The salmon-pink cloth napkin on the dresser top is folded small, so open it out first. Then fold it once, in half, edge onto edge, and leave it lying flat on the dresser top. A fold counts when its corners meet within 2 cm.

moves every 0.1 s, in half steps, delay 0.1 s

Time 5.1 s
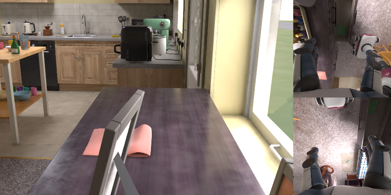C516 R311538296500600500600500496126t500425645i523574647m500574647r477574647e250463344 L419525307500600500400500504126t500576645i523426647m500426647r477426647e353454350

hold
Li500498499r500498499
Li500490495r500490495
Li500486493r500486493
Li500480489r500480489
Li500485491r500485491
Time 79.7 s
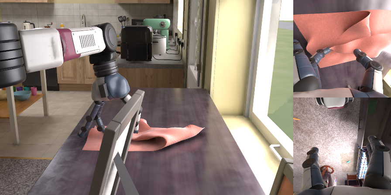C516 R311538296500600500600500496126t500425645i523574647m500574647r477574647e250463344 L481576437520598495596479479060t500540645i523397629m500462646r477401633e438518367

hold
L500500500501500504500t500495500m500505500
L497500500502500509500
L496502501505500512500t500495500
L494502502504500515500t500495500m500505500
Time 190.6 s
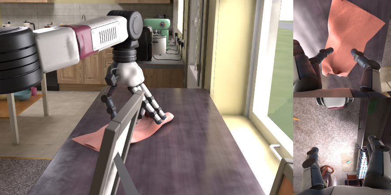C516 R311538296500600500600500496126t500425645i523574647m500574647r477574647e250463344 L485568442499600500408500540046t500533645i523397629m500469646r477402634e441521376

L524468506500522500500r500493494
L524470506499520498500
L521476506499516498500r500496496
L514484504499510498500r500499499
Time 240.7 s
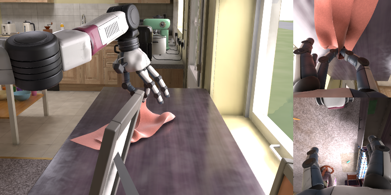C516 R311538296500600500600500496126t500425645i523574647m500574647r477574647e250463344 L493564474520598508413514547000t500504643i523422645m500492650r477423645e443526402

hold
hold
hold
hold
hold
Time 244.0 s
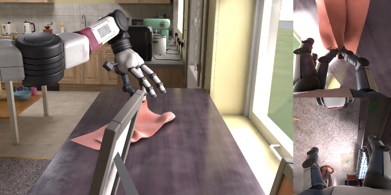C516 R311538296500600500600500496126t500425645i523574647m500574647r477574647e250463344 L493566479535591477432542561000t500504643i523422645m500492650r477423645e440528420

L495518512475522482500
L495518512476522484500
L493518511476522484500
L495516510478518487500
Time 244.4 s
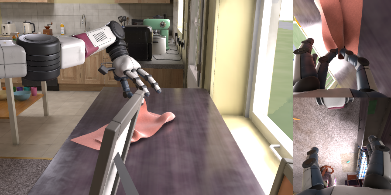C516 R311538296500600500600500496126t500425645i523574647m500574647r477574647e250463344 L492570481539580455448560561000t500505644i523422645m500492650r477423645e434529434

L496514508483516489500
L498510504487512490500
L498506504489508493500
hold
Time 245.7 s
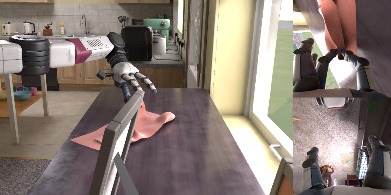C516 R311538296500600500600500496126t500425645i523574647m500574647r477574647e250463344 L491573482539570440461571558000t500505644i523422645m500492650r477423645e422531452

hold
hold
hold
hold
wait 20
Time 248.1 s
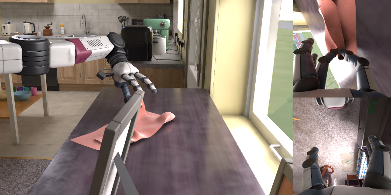C516 R311538296500600500600500496126t500425645i523574647m500574647r477574647e250463344 L491573482539570440461571558000t500504643i523422645m500492650r477423645e422531452

hold
hold
hold
hold
hold
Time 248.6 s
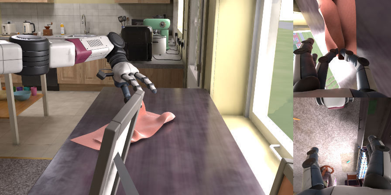C516 R311538296500600500600500496126t500425645i523574647m500574647r477574647e250463344 L491573482539570440461571558000t500505643i523422645m500492650r477423645e422531452

hold
hold
hold
hold
hold
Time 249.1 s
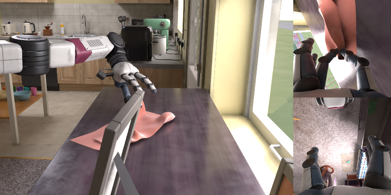C516 R311538296500600500600500496126t500425645i523574647m500574647r477574647e250463344 L491573482539570440461571558000t500504643i523422645m500492650r477423645e422531452

hold
hold
hold
hold
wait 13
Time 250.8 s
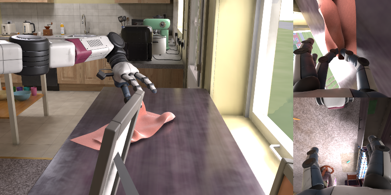C516 R311538296500600500600500496126t500425645i523574647m500574647r477574647e250463344 L491573482539570440461571558000t500504643i523422645m500492650r477423645e422531452

hold
hold
hold
hold
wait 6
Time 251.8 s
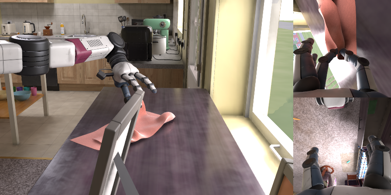C516 R311538296500600500600500496126t500425645i523574647m500574647r477574647e250463344 L491573482539570440461571558000t500504643i523422645m500492650r477423645e422531452

hold
hold
hold
hold
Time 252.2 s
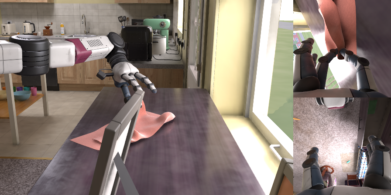C516 R311538296500600500600500496126t500425645i523574647m500574647r477574647e250463344 L491573482539570440461571558000t500504643i523422645m500492650r477423645e422531452

hold
hold
hold
hold
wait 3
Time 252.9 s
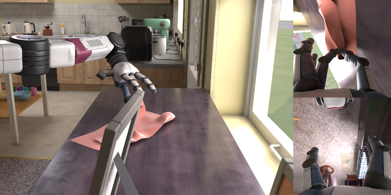C516 R311538296500600500600500496126t500425645i523574647m500574647r477574647e250463344 L491573482539570440461571558000t500504643i523422645m500492650r477423645e422531452

hold
hold
hold
hold
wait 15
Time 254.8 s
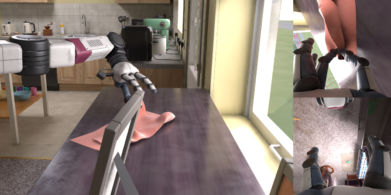C516 R311538296500600500600500496126t500425645i523574647m500574647r477574647e250463344 L491573482539570440461571558000t500504643i523422645m500492650r477423645e422531452

hold
hold
hold
hold
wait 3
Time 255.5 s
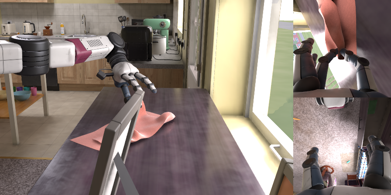C516 R311538296500600500600500496126t500425645i523574647m500574647r477574647e250463344 L491573482539570440461571558000t500504643i523422645m500492650r477423645e422531452

hold
hold
hold
hold
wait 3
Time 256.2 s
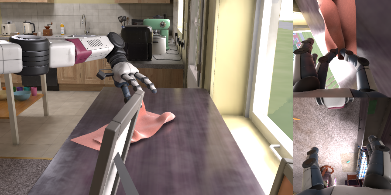C516 R311538296500600500600500496126t500425645i523574647m500574647r477574647e250463344 L491573482539570440461571558000t500504643i523422645m500492650r477423645e422531452

hold
hold
hold
hold
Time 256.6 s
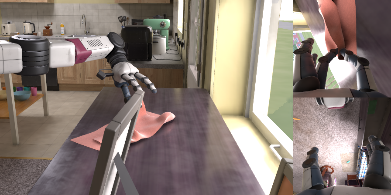C516 R311538296500600500600500496126t500425645i523574647m500574647r477574647e250463344 L491573482539570440461571558000t500504643i523422645m500492650r477423645e422531452

hold
hold
hold
hold
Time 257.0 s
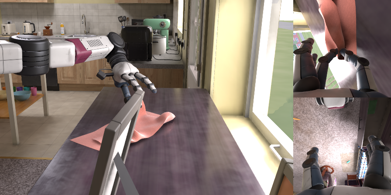C516 R311538296500600500600500496126t500425645i523574647m500574647r477574647e250463344 L491573482539570440461571558000t500504643i523422645m500492650r477423645e422531452

hold
hold
hold
hold
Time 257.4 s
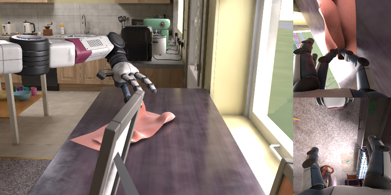C516 R311538296500600500600500496126t500425645i523574647m500574647r477574647e250463344 L491573482539570440461571558000t500504643i523422645m500492650r477423645e422531452

hold
hold
hold
hold
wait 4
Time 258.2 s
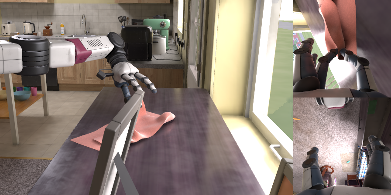C516 R311538296500600500600500496126t500425645i523574647m500574647r477574647e250463344 L491573482539570440461571558000t500504643i523422645m500492650r477423645e422531452

hold
hold
hold
hold
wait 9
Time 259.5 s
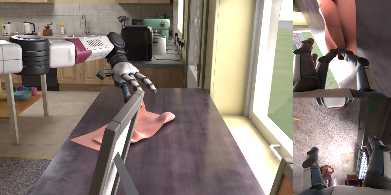C516 R311538296500600500600500496126t500425645i523574647m500574647r477574647e250463344 L491573482539570440461571558000t500504643i523422645m500492650r477423645e422531452

hold
hold
hold
hold
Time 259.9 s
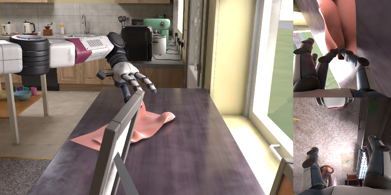C516 R311538296500600500600500496126t500425645i523574647m500574647r477574647e250463344 L491573482539570440461571558000t500504643i523422645m500492650r477423645e422531452

hold
hold
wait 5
L502492499500498500500
L503484497500496497500e520488480
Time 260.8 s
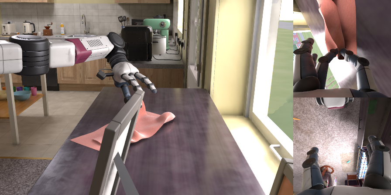C516 R311538296500600500600500496126t500425645i523574647m500574647r477574647e250463344 L491573482540570440460571558000t500504643i523422645m500492650r477423645e422531452

L506478495500494497500e524478472
L509476492500492500500e522482471
L509474492500492500500
L510472494501492502500
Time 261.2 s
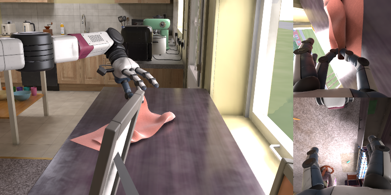C516 R311538296500600500600500496126t500425645i523574647m500574647r477574647e250463344 L492568481543569443458572556000t500504643i523422645m500492650r477423645e426528447

L510474494501492502500
L511474491503492503500
L512474490504490502500
L514474488505490503500
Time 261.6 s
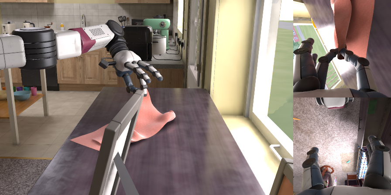C516 R311538296500600500600500496126t500425645i523574647m500574647r477574647e250463344 L495562480546571446454570554000t500504643i523422645m500492650r477423645e430525442

L514476488505490503500
L514476488507490505500
L512480490507492505500
L511484491504494505500
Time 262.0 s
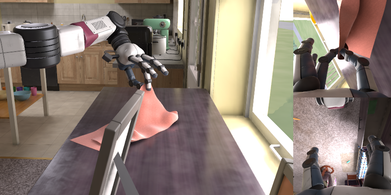C516 R311538296500600500600500496126t500425645i523574647m500574647r477574647e250463344 L498557478548575453448567554000t500504643i523422645m500492650r477423645e434522435

L509488495503494503500
L506490498
L503494497
L502498499500498500500
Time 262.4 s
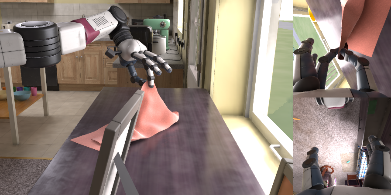C516 R311538296500600500600500496126t500425645i523574647m500574647r477574647e250463344 L499555477548576456445565553000t500504643i523422645m500492650r477423645e435521432

L500500500
hold
hold
hold
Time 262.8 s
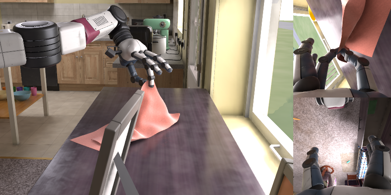C516 R311538296500600500600500496126t500425645i523574647m500574647r477574647e250463344 L499555477548576457445565553000t500504643i523422645m500492650r477423645e435521432

hold
hold
hold
hold
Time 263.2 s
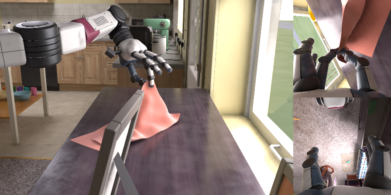C516 R311538296500600500600500496126t500425645i523574647m500574647r477574647e250463344 L499555477548576457445565553000t500504643i523422645m500492650r477423645e435521432

hold
hold
hold
hold
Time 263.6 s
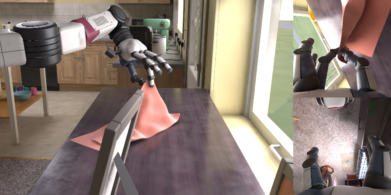C516 R311538296500600500600500496126t500425645i523574647m500574647r477574647e250463344 L499555477548576457445565553000t500504643i523422645m500492650r477423645e435521432

hold
hold
hold
hold
